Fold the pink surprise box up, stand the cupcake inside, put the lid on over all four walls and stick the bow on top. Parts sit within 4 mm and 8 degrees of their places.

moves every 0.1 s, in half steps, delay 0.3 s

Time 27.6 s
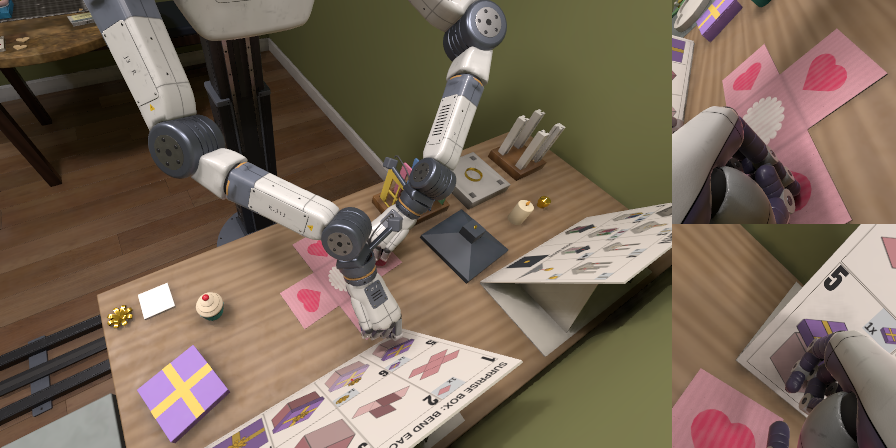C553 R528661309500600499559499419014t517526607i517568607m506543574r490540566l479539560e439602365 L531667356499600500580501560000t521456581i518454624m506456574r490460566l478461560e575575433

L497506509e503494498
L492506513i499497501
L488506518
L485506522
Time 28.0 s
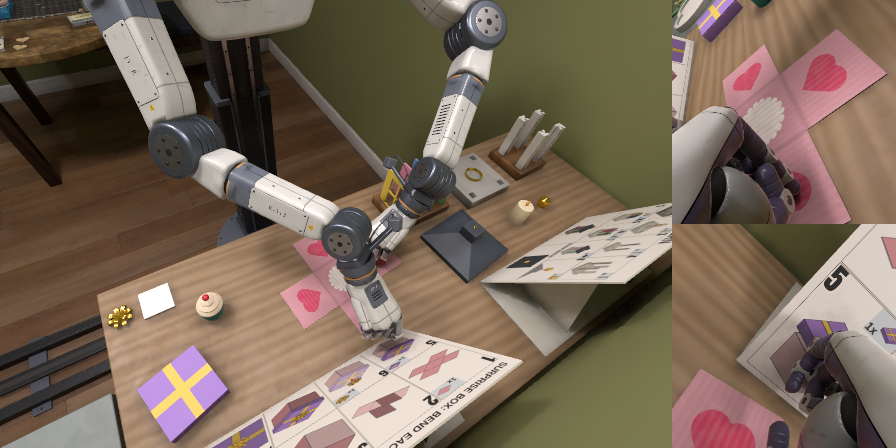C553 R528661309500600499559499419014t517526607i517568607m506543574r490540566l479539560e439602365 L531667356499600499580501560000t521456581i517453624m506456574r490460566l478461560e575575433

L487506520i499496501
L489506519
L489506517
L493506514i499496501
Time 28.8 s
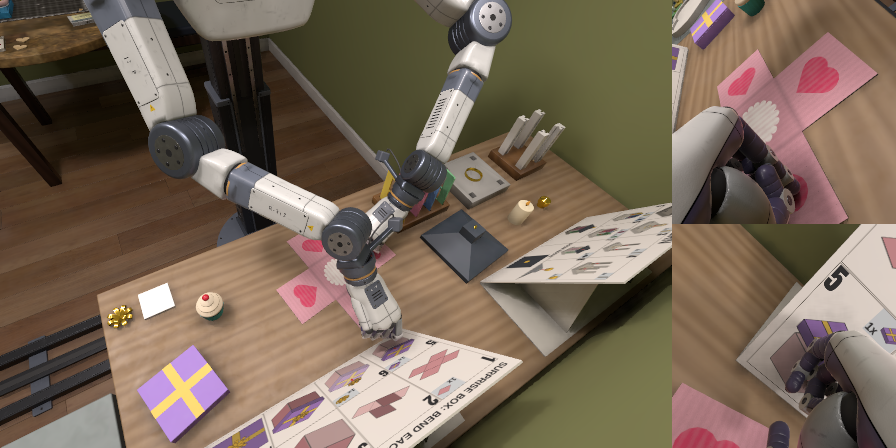C553 R528661309500600499559499419014t517526607i517568607m506543574r490540566l479539560e439602365 L527667361499600499580501560000t521456581i517453624m506456574r490460566l478461560e577573434

hold
R499504503504498502500 Li499497501
R500510507508498504500
R500516512510496508500
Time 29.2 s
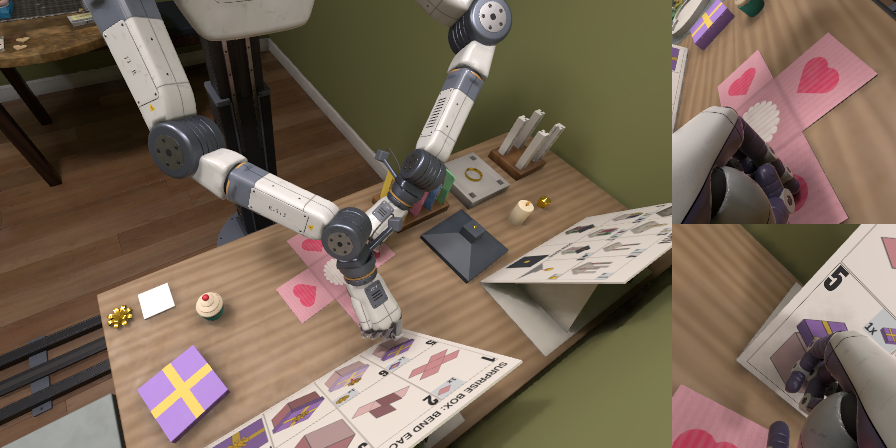C553 R528661309500600499559499419014t517526607i517568607m506543574r490540566l479539560e439602365 L527667361499600499580501560000t521456581i517452625m506456574r490460566l478461560e577573435

R502522518513496508500
R500526519514496510500e516482487
R499526517514496510500
R499520513511496510500e511480481
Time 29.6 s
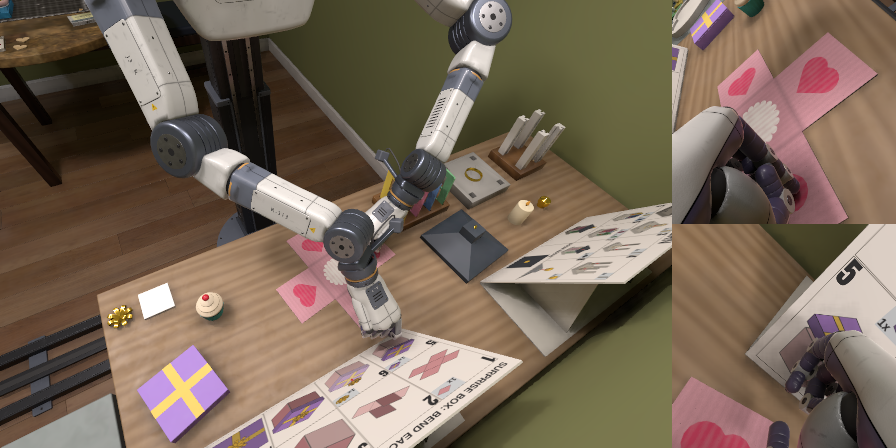C553 R528663311497600504561505421014t517526607i517568607m506543574r490540566l479539560e440602365 L527667361499600499580501560000t521456581i517452625m506456574r490460566l478461560e577573435

R500514512509496506500
R502508506e504488488
R502508503
R500508500
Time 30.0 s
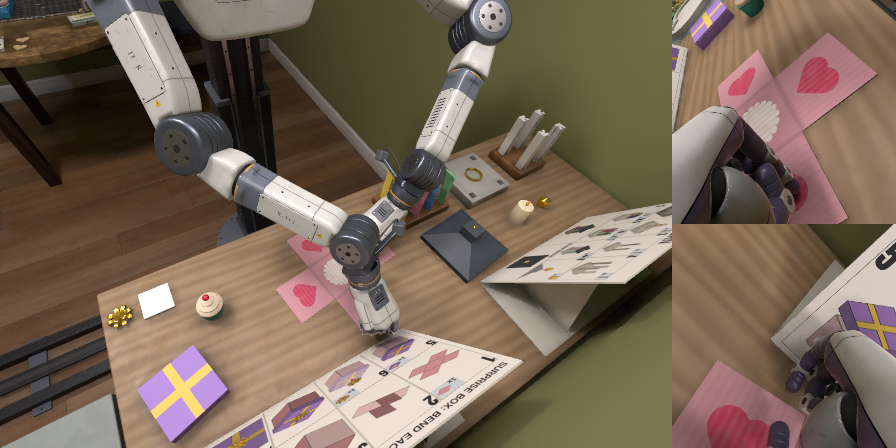C553 R527668315490599513562516423014t517526607i517568607m506543574r490540566l479539560e443598363 L527667361499600499580501560000t521456581i517452625m506456574r490460566l478461560e577573435

R498510501
R498510501
R500508500
R500506500
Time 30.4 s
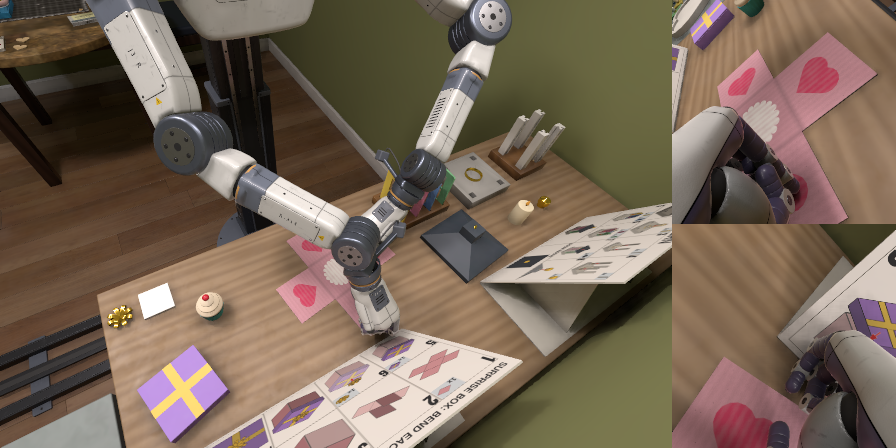C553 R527669316489598514562517424014t517526607i517568607m506543574r490540566l479539560e444597361 L527667361499600499580501560000t521456581i517452625m506456574r490460566l478461560e577573435

hold
hold
hold
R502502499e502494492
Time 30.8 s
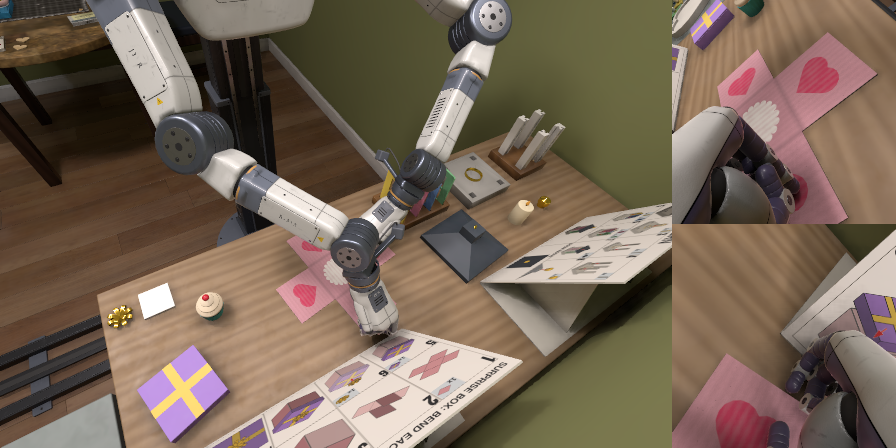C553 R527670316489598514562517424014t517526607i517568607m506543574r490540566l479539560e444597362 L527667361499600499580501560000t521456581i517452625m506456574r490460566l478461560e577573435

R502504499
R501504497
Re502494492
hold
R499504498
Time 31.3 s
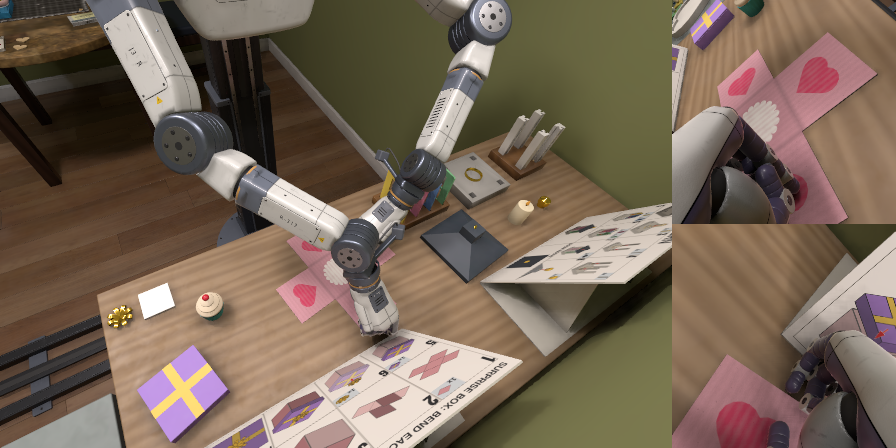C553 R527671316489599514562517424014t517526607i517568607m506543574r490540566l479539560e444596361 L527667361499600499580501560000t521456581i517452625m506456574r490460566l478461560e577573435

Ri500500501
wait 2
R497504502 Li500498501
R495504503
R494504506
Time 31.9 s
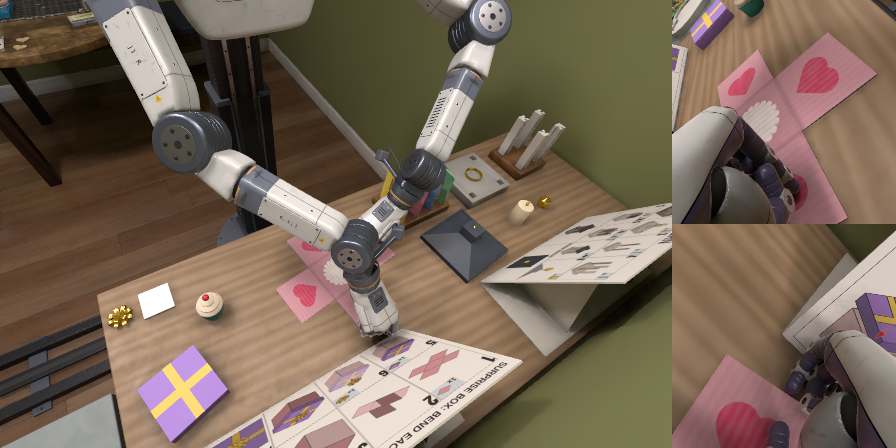C553 R527671316490599514562517424014t517526607i517567607m506543574r490540566l479539560e444595360 L527667362499600499580501560000t521456581i517452625m506456574r490460566l478461560e577573435

R494504506i499500501 Li500498500
R494504506501500502500 Li500499500
R493504507 Li499496501
R493506507 Li499498501
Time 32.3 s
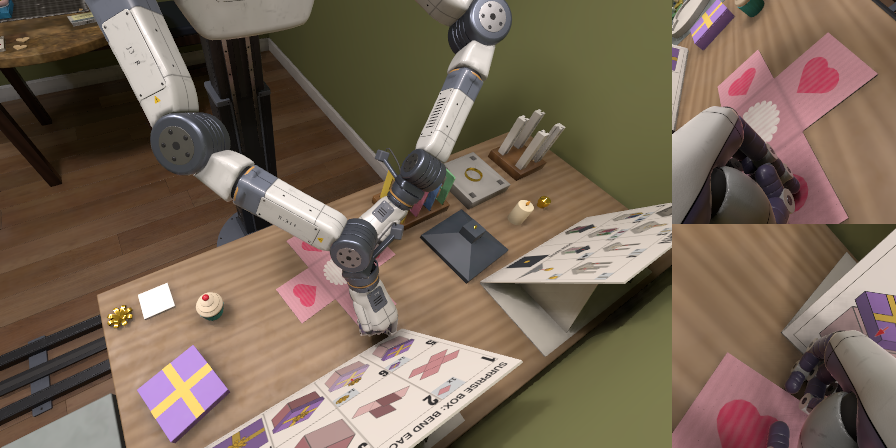C553 R527671316490599513562517424014t517526607i517568608m506543574r490540566l479539560e443596360 L527667361499600499580501560000t521456581i517452625m506456574r490460566l478461560e577573435

R493506507 Li498494502
R494506506 Li499495501
Ri500497499 Li499497501
Ri500496499 Li499498500
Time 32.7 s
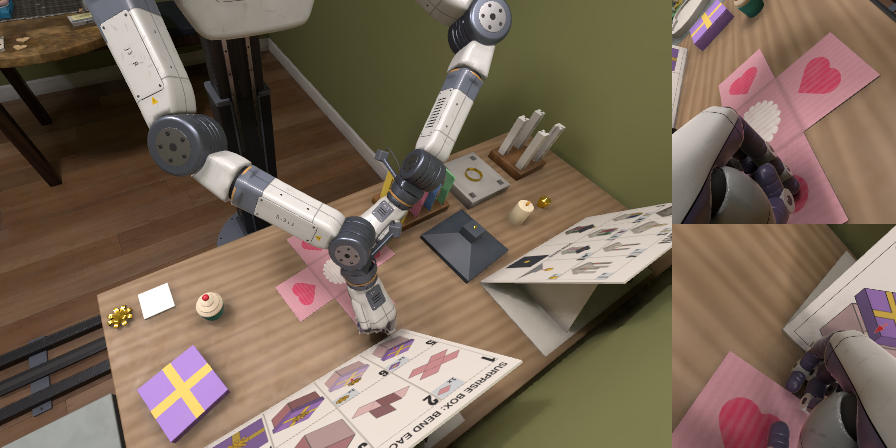C553 R526671317490599513562517424015t517526607i517570609m506543574r490540566l479539560e442597360 L527667362499600499580501560000t521456581i517452624m506456574r490460566l478461560e577573435

Li500499500
Ri500496499 Li499495501
Li499498501
R499504503i500496499 Li499494502
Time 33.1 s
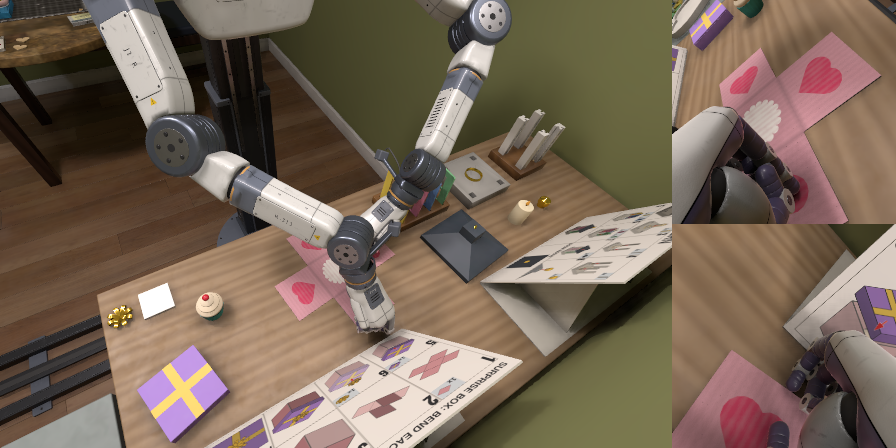C553 R526671317490599513562517424015t517526607i517570608m506543574r490540566l479539560e441597360 L527667362499600499580501560000t521456581i517452624m506456574r490460566l478461560e577573435

R499502503 Li500501500
R499498503 Li499498501
R501496502 Li500503499
R501494502 Li500501500
R501492502i500498499 Li500502499
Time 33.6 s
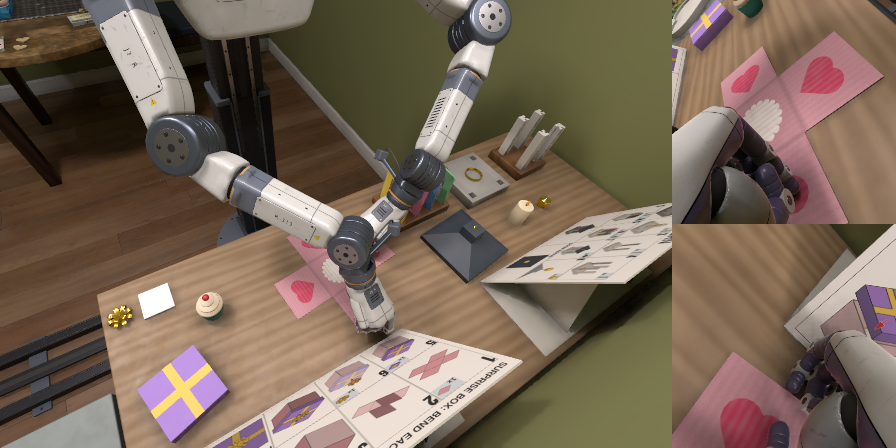C553 R525671317489599514562517424014t517526607i517568608m506543574r490540566l479539560e441597360 L527667362499600500580501560000t521456581i517453624m506456574r490460566l478461560e577573435

R501492502 Li500502499
R501490502i500499499 Li501503499
R501492502i500502500
Li500503499
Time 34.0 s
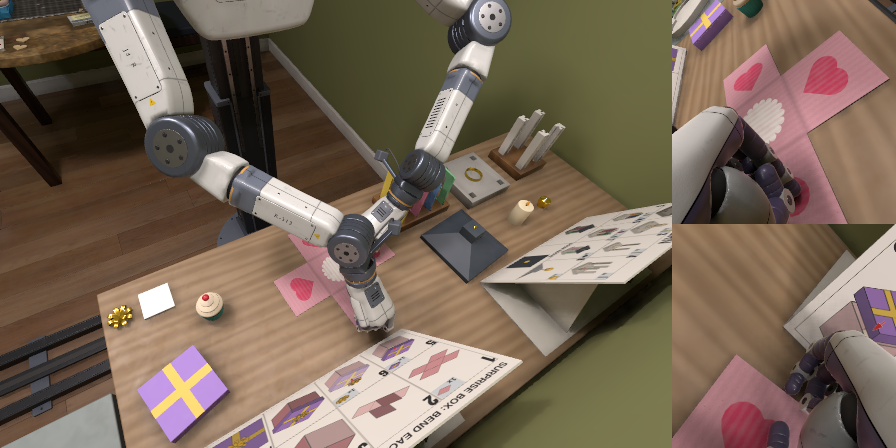C553 R525670318489598514562518424013t517526607i517566608m506543574r490540566l479539560e440597360 L527667362499600500580501560000t521456581i518456623m506456574r490460566l478461560e577573435

Ri500502501
hold
hold
R500502500494504494500
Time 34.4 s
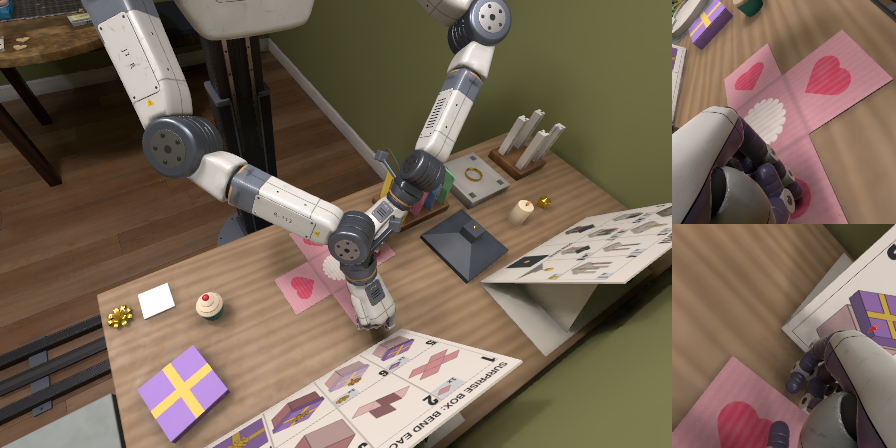C553 R525668318489598514562518424014t517526607i517567607m506543574r490540566l479539560e440597359 L527667362499600500580501560000t521456581i518459622m506456574r490460566l478461560e577573435

R502506499486510490500 L501504502i500500499
R502508499482512488500 Li500499500
R502508499485510488500 L502506499
R501508497490506492500 L502506499
R499510498495504496500 Li500499501
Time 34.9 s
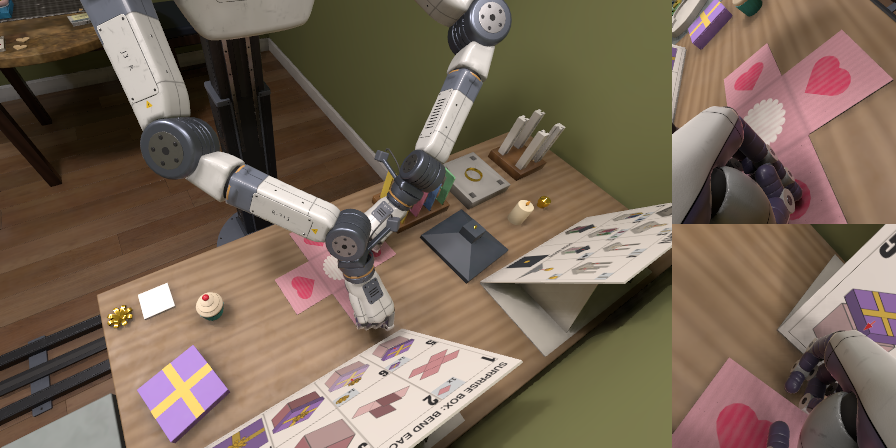C553 R526669318494599509560511420014t517526607i517568608m506543574r490540566l479539560e438599360 L527667362499600500580501560000t521456581i519459621m506456574r490460566l478461560e577573435

R501508497 L503508501
R502510499
R502510499 L504508502i499498501
R502508499 Li499497501
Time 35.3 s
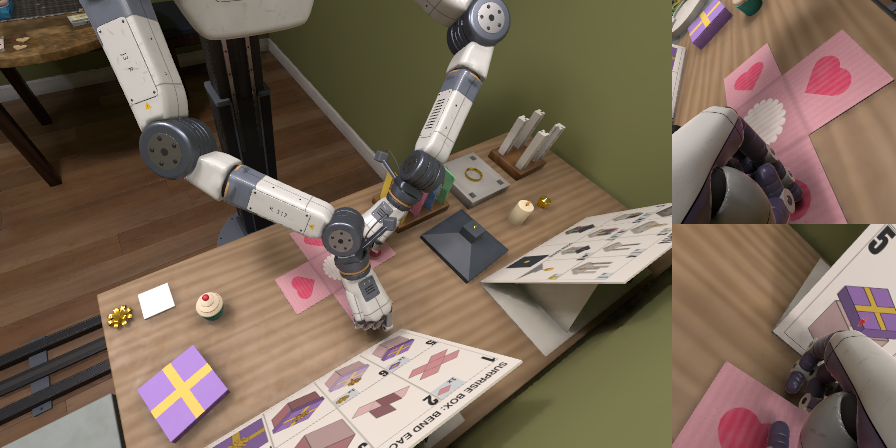C553 R526670317499600503557503418014t517526607i517568608m506543574r490540566l479539560e436601363 L527668362499600500580501560000t521456581i519460621m506456574r490460566l478461560e576573434

hold
Li499496501
Li499496502
Rt501500500
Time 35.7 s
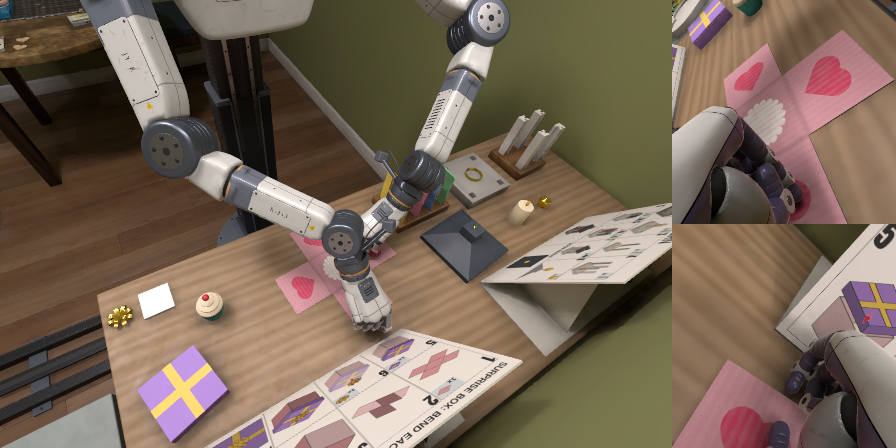C553 R526672317499600503557503418014t517526606i517568608m506543574r490540566l479539560e437601363 L527668362499600500580501560000t521456581i519461621m506456574r490460566l478461560e576573434

Li499497502
hold
hold
R502504499 Li499496502
Rt500499500 Li499495502
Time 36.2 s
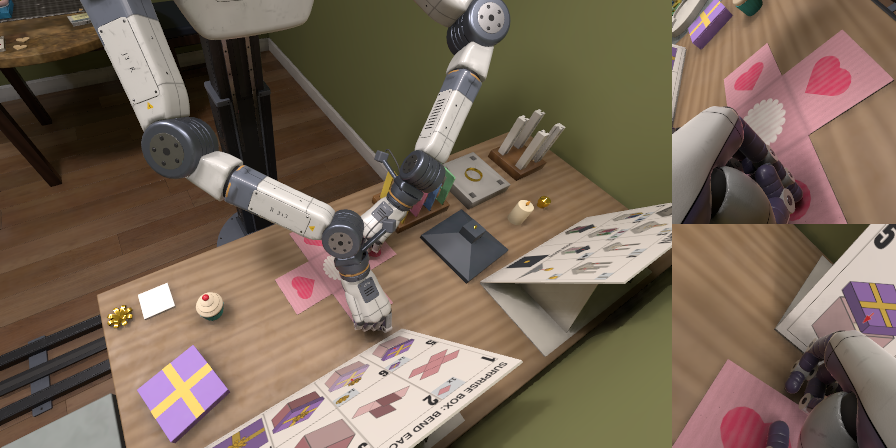C553 R526672317499600503557503418014t517526606i517568608m506543574r490540566l479539560e437601363 L527668362499600500580501560000t521456581i519461621m506456574r490460566l478461560e576573435

Li499496501
R502504499 Li499495502
Li498494502
Ri499500500
Rt496516504
Rt497517503
hold
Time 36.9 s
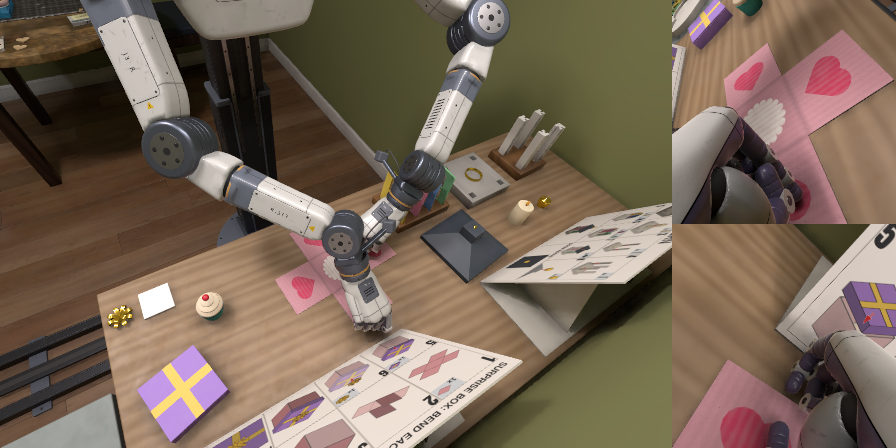C553 R526672317499600503557503418015t517526606i518568608m506543574r490540566l479539560e437601363 L527668362499600500580501560000t521456581i519460621m506456574r490460566l478461560e576573435

hold
Li499496502
Li499496502
Li499497502
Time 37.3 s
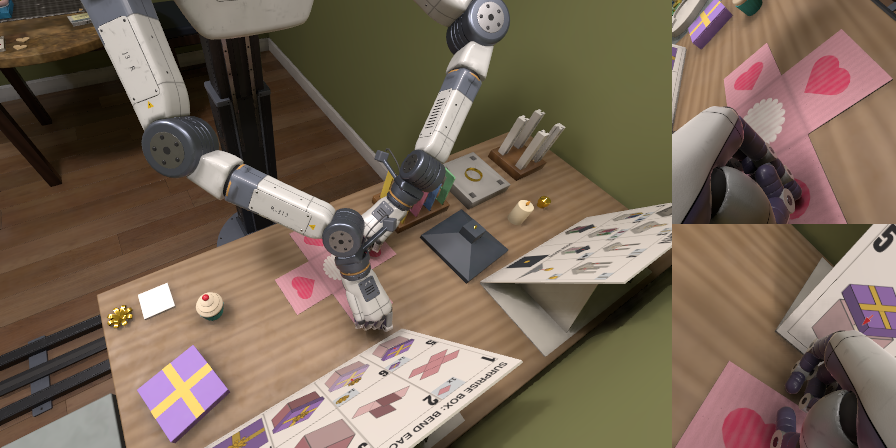C553 R526671318499600503557503418000t514541608i517568608m506543574r490540566l479539560e437601363 L527667362500600499580501560000t521456581i518459621m506456574r490460566l478461560e576573435

Li499498501
Rt499500502 Li499498501
hold
Li499498501
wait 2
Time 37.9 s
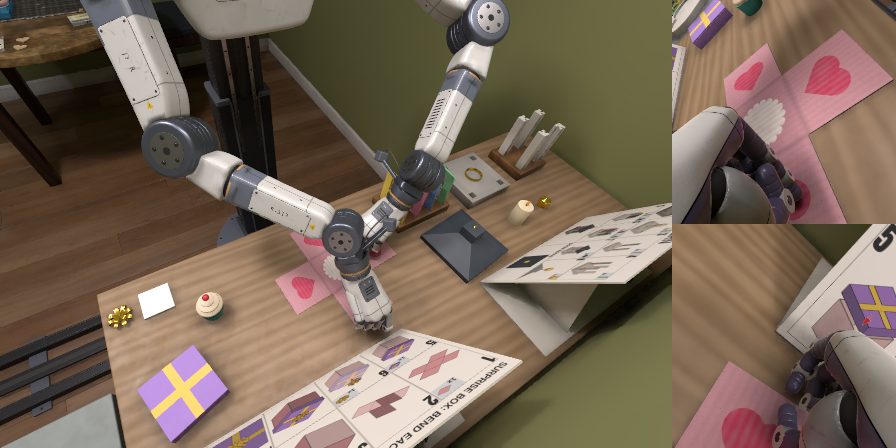C553 R526671318499600503557502418000t514543608i517568608m506543574r490540566l479539560e437601363 L527668362499600499580501560000t521456581i519460621m506456574r490460566l478461560e576573435

R498502497 Li499499501
R498494497
R498488497
R500484500t500501500 Li500499500
hold
Li499497501
Li499496502
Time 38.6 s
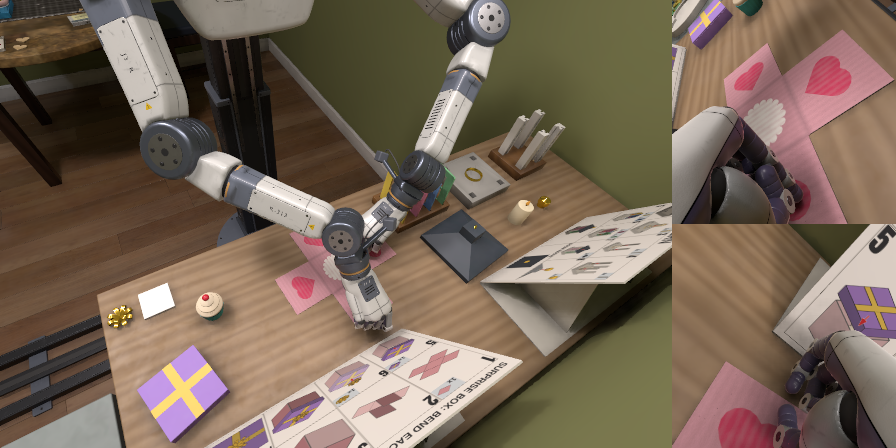C553 R526670317499600503557503418000t514543610i517568608m506543574r490540566l479539560e436602363 L527668362499600500580501560000t521456580i519461621m506456574r490460566l478461560e576573435

R502500499
hold
Rt499505507 Li499495502
Rt503518499
Rt506525490
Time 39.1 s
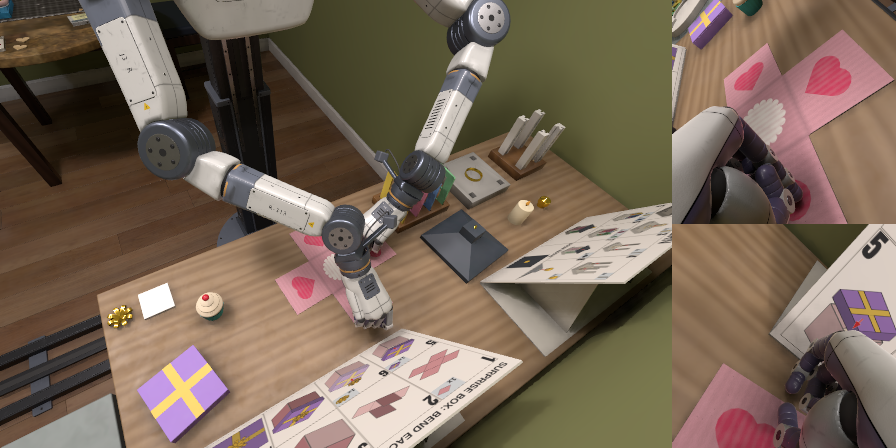C553 R526668318499600503557503418000t514544609i517568608m506543574r490540566l479539560e435602362 L527668362499600500580501560000t521456581i519461621m506456574r490460566l478461560e576573435

Rt508527483 Li499495502
Rt507521485i500499500
R502502499
hold
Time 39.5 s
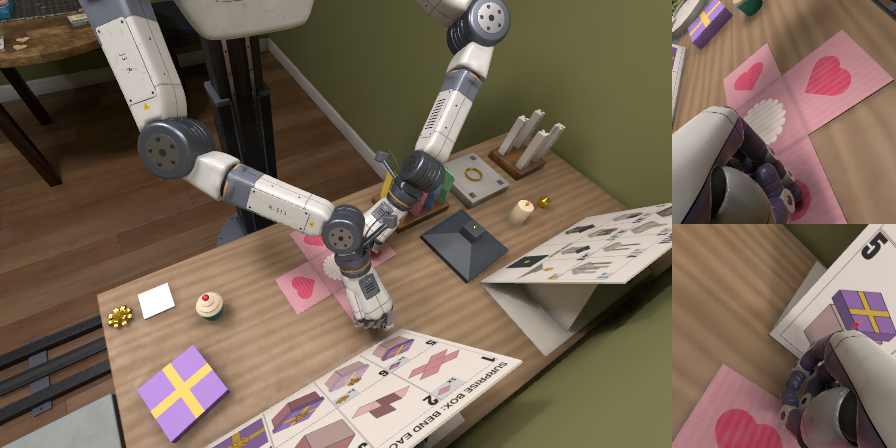C553 R526668317499600503557503418000t516560610i517570608m506543574r490540566l479539560e435602362 L527668362499600500580501560000t521456581i519460621m506456574r490460566l478461560e576573435

hold
Li499496502
hold
Li499497502
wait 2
R500500500501500502500t502489497 Li499496501
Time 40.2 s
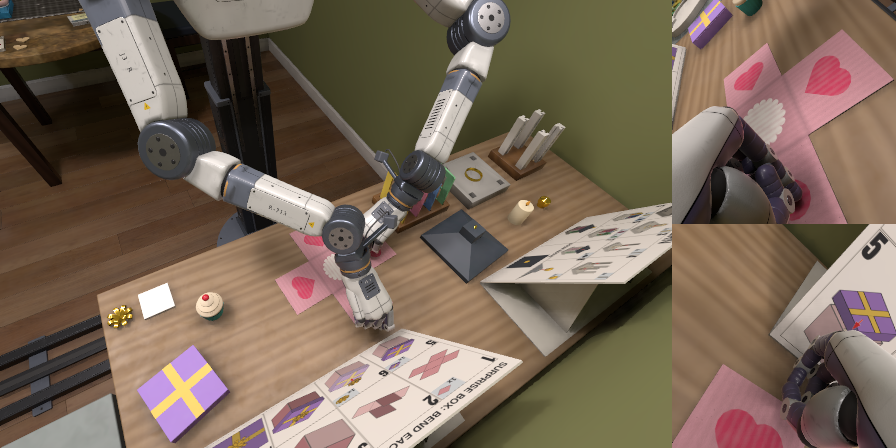C553 R526668317499600503557503418000t517563609i517573608m506545574r490540566l479539560e436601362 L527668362499600500580501560000t521456581i519460621m506456574r490460566l478461560e576573435

Rt499464497
R502500499502500503500t499467498 Li499495502
Rt499475501
R502500499504500502500t500490500
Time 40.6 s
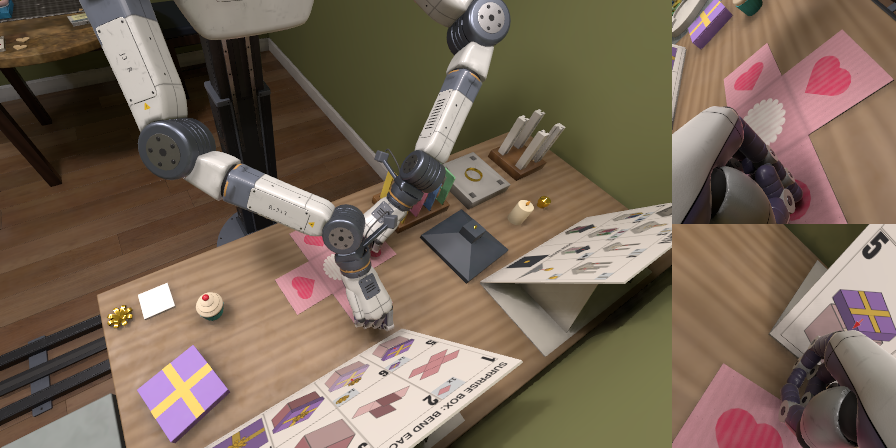C553 R526668318498600503557503418000t518557608i517570608m506544574r490540566l479539560e436601362 L527668362499600500580501560000t521456581i519460621m506456574r490460566l478461560e576573435

R500502500t500496499
R502504499 Li499496502
R502506499
R502508499
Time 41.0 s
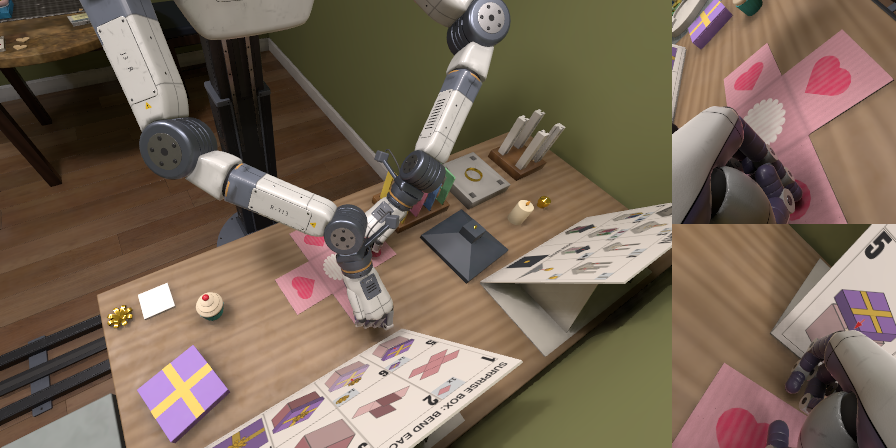C553 R526668318497600505557506418014t517527607i517568608m506543574r490540566l479539560e436601362 L527668362499600500580501560000t521456581i519460621m506456574r490460566l478461560e576573435

R503510498
R502514499
R502514499 Li499495502
R500512500
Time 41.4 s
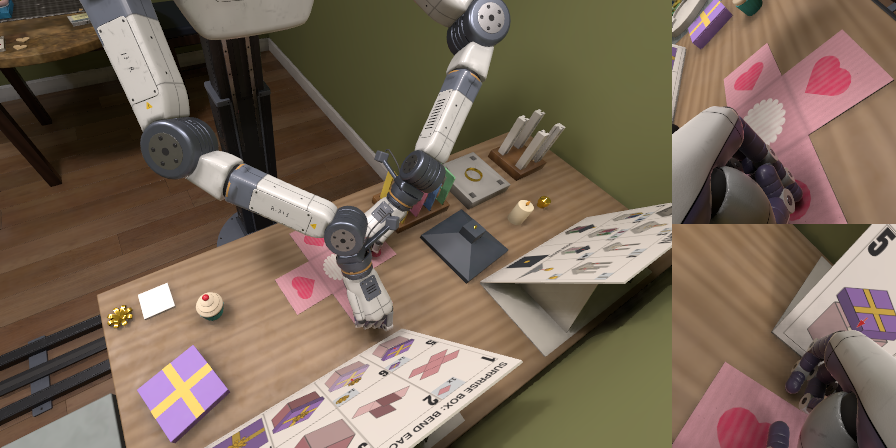C553 R526669318497600505556506418015t517526606i517568608m506543574r490540566l479539560e437601362 L527668362499600500580501560000t521456581i519460621m506456574r490460566l478461560e576573435

R502508499
Re498498494
hold
hold
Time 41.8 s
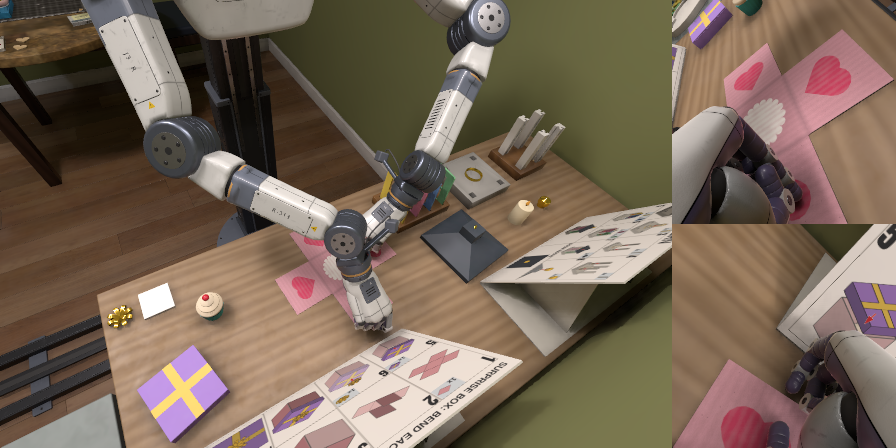C553 R526671318497600505556506418015t517526606i517568608m506543574r490540566l479539560e438601363 L527668362499600500580501560000t521456581i519460621m506456574r490460566l478461560e576573435

R500502500
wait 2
R497502502
R495502503 Li499496502
R496502505
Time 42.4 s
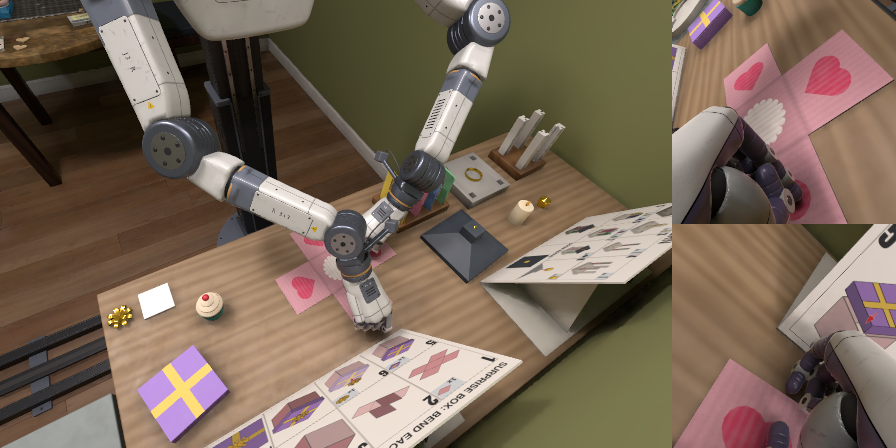C553 R526671318497600505556506418015t517526606i517568608m506543574r490540566l479539560e438601362 L527668362499600500580501560000t521456581i519460621m506456574r490460566l478461560e577573435

R498502504
R498502504
R497504507
R496504508i500498500
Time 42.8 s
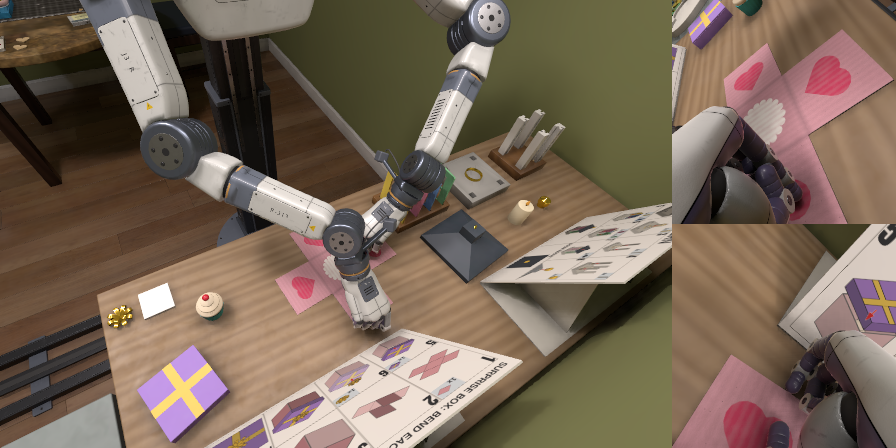C553 R525671318497600505556506418015t517526606i517568608m506543574r490540566l479539560e437601362 L527668362499600500580501560000t521456581i519460621m506456574r490460566l478461560e577573435

hold
Ri501496499
Ri501495499
Li499495502
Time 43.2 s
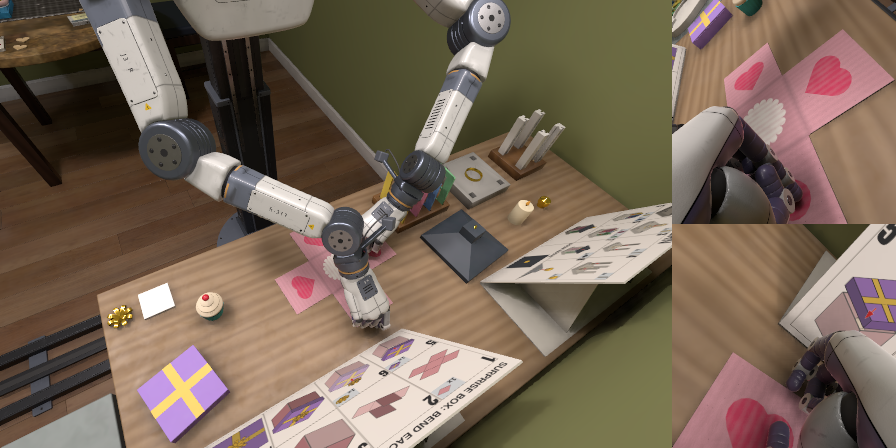C553 R525671319497600505556506418016t517526606i517571608m506543574r490540566l479539560e436602363 L527668362499600500580501560000t521456581i519461621m506456574r490460566l478461560e577573435

Ri501494499 Li499494502
R501504504
hold
Ri500496498
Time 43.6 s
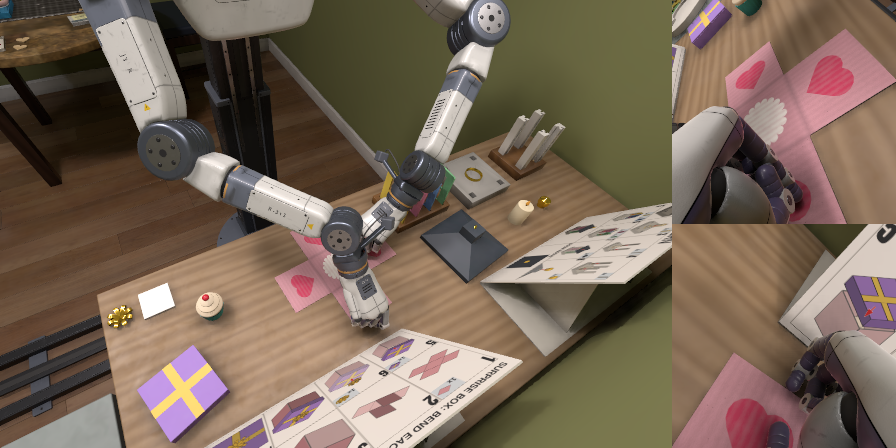C553 R525671319497600505556506418016t517526606i517569608m506543574r490540566l479539560e435602363 L527668362499600500580501560000t521456581i519461620m506456574r490460566l478461560e577573435

Li499495503
R501502504
R501500502 Li499496502
R499498503 Li499496502
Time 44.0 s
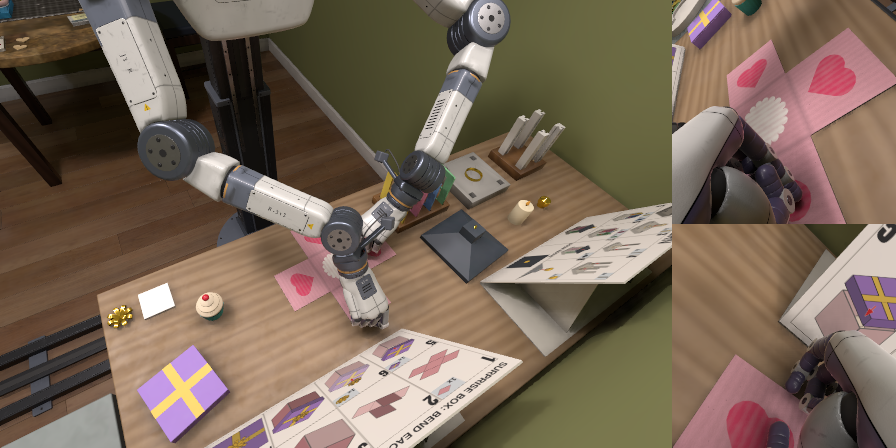C553 R524671319497600505556506418014t517526606i517567608m506543574r490540566l479539560e435602363 L527668362499600500580501560000t521456581i519461620m506456574r490460566l478461560e577574435

R502496503
R502496503
R502496503 Li499496502
R501494504
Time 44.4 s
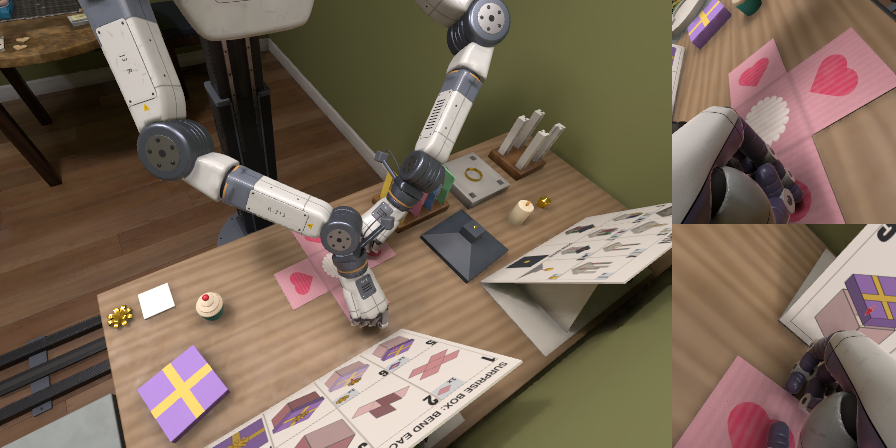C553 R524671320497600505556506418014t517526606i517567607m506543574r490540566l479539560e435602363 L527668362499600500580501560000t521456581i519462620m506456574r490460566l478461560e577574435

R499496503i500497499
hold
hold
R500498500i500498500
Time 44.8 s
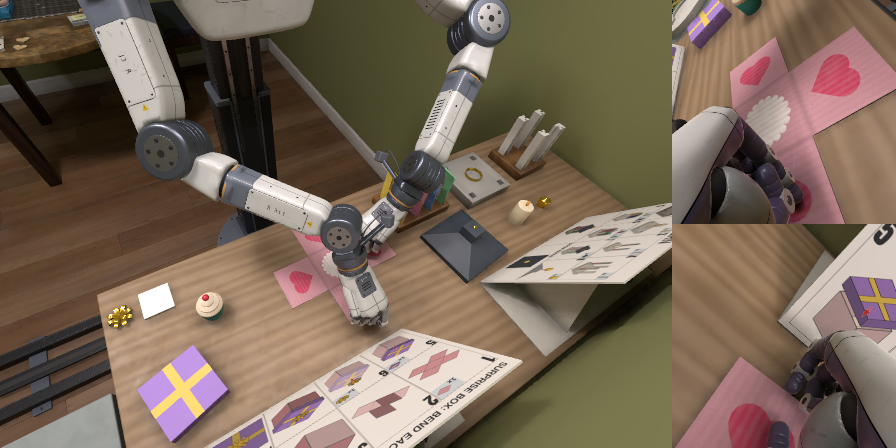C553 R524670320497600505556506418014t517526606i517567607m506543574r490540566l479539560e434602362 L527668362499600500580501560000t521456581i519462620m506456574r490460566l478461560e577574435

R500496500
R501492502500502500500
R501490502
R501490504500504500500i500498499
R499490503
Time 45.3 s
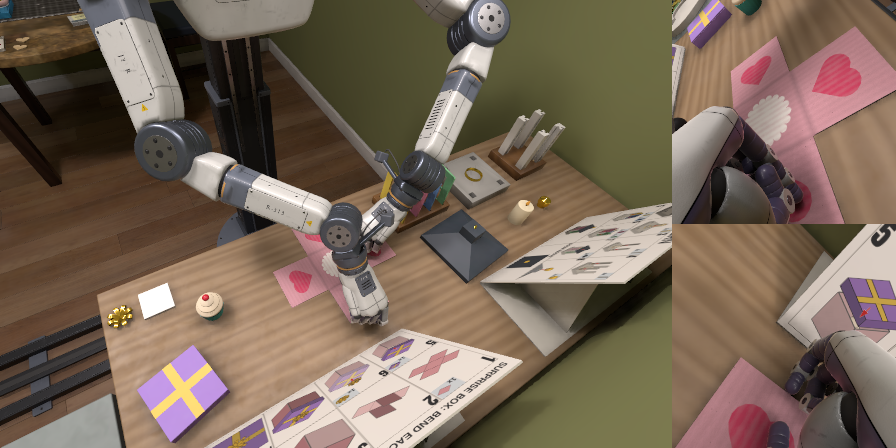C553 R524669320497600505556506418014t517526606i517567608m506543574r490540566l479539560e434602362 L527668362499600500580501560000t521456581i519462620m506456574r490460566l478461560e577574435

R498488504
R499486503500502500500i500498499
R499486506
R500484507500502500500
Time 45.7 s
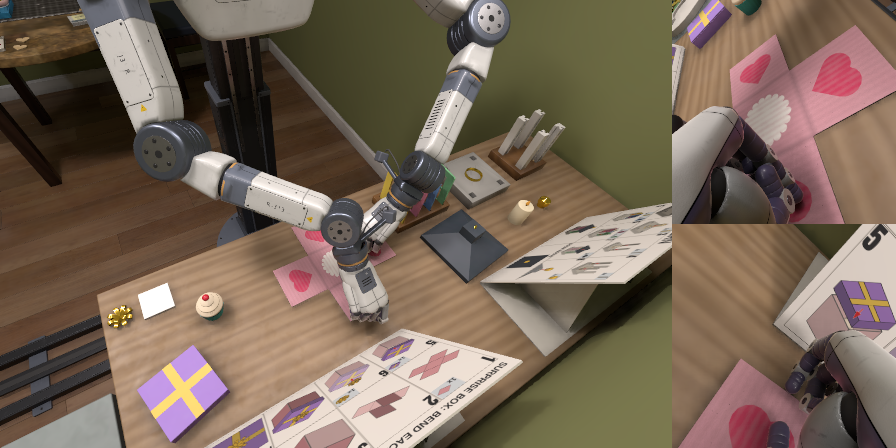C553 R524667321497600505555506416014t517526606i517568608m506543574r490540566l479539560e433603363 L527668362499600500580501560000t521456581i519462619m506456574r490460566l478461560e577574435

R498484508500502500500
R497482507500504500500i500501500
R497484507
R497484507
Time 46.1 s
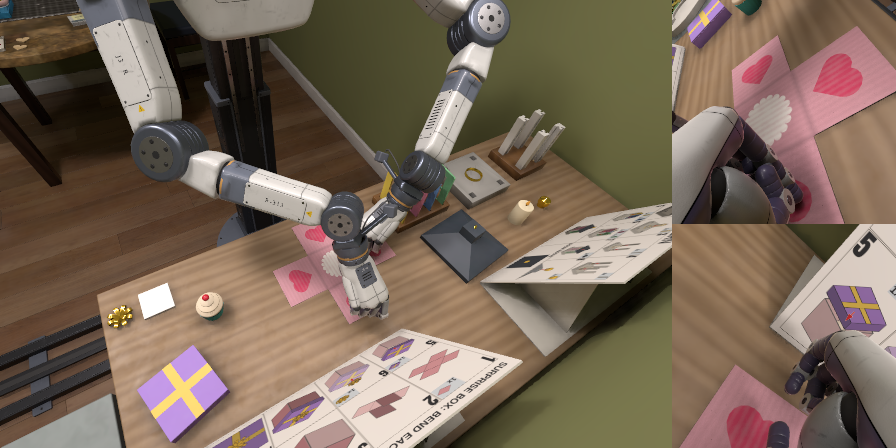C553 R523664322497600505553506416014t517526606i517566607m506543574r490540566l479539560e432603362 L527668362499600500580501560000t521456581i519462619m506456574r490460566l478461560e577574435

R496486508501502502500
R496484508
R496484508500502500500
R494484509 Li499496502
